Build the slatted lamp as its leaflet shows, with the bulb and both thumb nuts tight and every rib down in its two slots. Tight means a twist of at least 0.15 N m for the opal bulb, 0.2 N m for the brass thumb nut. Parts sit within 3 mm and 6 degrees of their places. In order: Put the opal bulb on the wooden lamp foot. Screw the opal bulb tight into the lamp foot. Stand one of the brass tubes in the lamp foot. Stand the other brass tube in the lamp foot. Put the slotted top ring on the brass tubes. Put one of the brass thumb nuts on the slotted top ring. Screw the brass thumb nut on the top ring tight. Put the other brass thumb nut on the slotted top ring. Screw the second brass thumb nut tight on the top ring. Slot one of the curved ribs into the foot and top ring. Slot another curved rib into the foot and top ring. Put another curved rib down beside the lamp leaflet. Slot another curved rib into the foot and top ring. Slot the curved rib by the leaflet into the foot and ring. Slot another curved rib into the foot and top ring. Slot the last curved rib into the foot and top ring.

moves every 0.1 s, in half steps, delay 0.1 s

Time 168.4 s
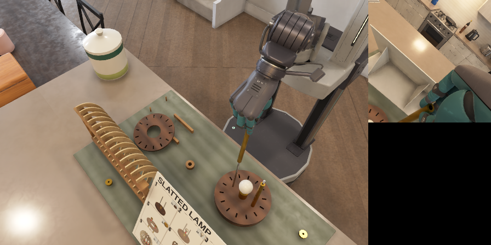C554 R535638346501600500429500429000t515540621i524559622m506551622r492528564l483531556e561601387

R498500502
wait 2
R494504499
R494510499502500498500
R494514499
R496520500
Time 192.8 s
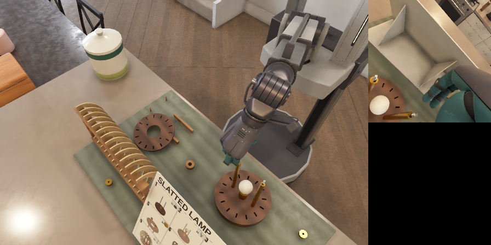C554 R533671344508598519430519431031t515525622i523570623m506570623r492531578l482532570e556626377

hold
R498500500
hold
hold
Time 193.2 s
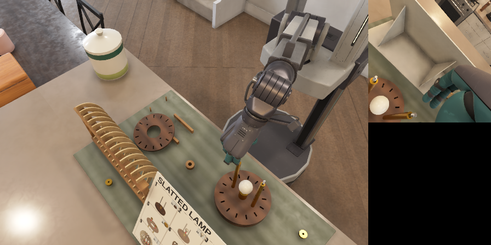C554 R533671344508598519430519431031t515525622i523570623m506570623r492531578l482532570e556625377

R491500509
R484500519
R473500532
R464500543
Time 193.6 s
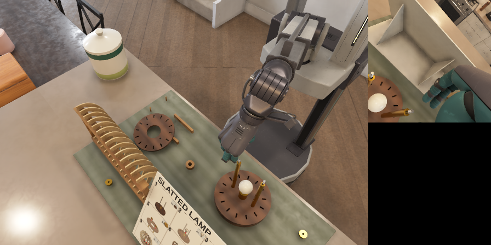C554 R530671348508598519430519431031t515525622i523570623m506570623r492531578l482532570e554626380

R455500556
R448500562t500498500i500502500m500503500
R446504563t500494500i500506500m500506500
R446508559498502498500t500491500i500509500m500509500
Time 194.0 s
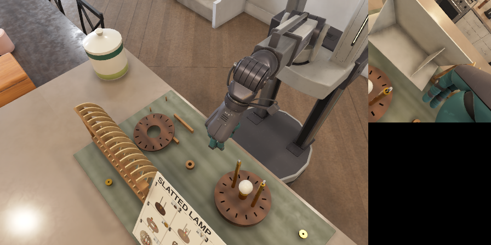C554 R521671360508598519430519431035t515523622i523573623m506573623r492531578l482532570e546626391

R447512557t500489500i500511500m500510500
R447518555498504500500t500488500i500511500m500511500
R447526555498504500500t500488500i500511500m500511500
R445534553498504500500t500489500i500510499m500511500
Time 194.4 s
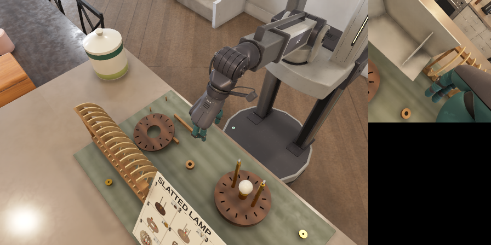C554 R510675372510598517428519433062t515509622i523586623m507586623r492531578l482532570e538630403

R447538551498502500500
R447540551498502500500
R449546552498504500500
R447548549498504500500
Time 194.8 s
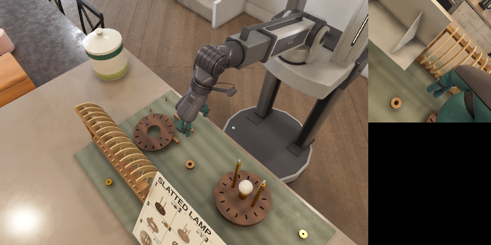C554 R499685384511598514427518434076t515502622i523593622m507593623r492531578l482532570e529637413

R448550547498504500500
R447554549498504500500
R449556550
R449554550496502500500
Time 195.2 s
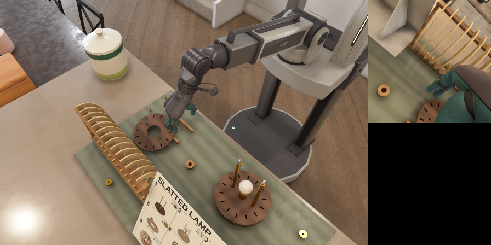C554 R489695393512598513426517435076t515502622i523593622m507593623r492531578l482532570e521647422

R451554550496504500500
R451554550
R453554548
R456554546500502500500
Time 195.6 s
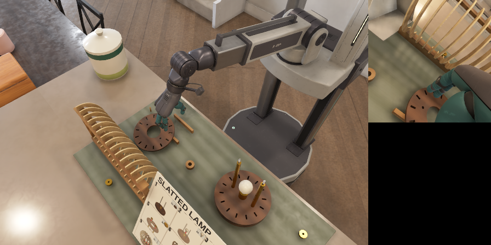C554 R480706403512599511425516436076t515502622i523593622m507593623r492531578l482532570e513656431

R459554549
R464554547
R468552543
R473544536
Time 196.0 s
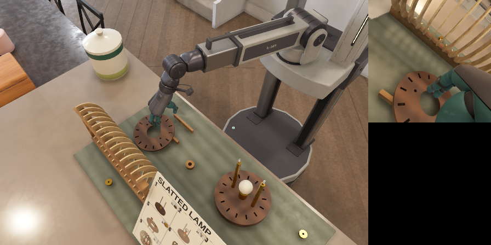C554 R472718413513599510424516437076t515502622i523593622m507593623r492531578l482532570e507666439

R480532524
R487520515
hold
hold
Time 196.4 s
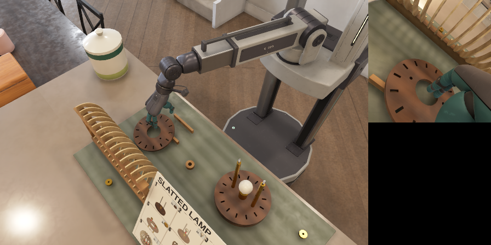C554 R469723417512599510424516437076t515502622i523593622m507593623r492531578l482532570e504670442

hold
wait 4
R500502498
hold
hold
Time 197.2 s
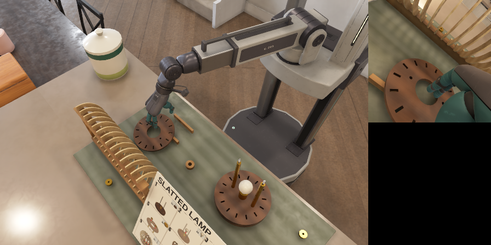C554 R470723416512599510424516437076t515502622i523593622m507593623r492531578l482532570e505670442

R500500500
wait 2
R500506500
R500512500
R500518502
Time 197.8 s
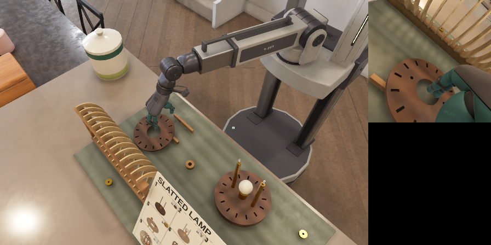C554 R470724417512599510424516437076t515502622i523593622m507593623r492531578l482532570e505671442

R500522502
R500522502
R500522502498500500500
R500516502
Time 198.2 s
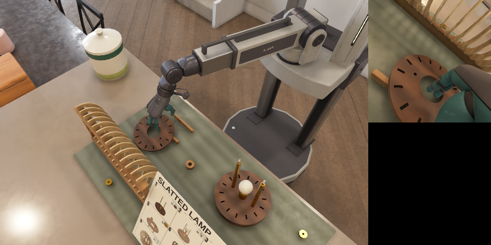C554 R470728417512599510424516437076t515502622i523593622m507593623r492531578l482532570e505675443

R500512502
hold
hold
hold
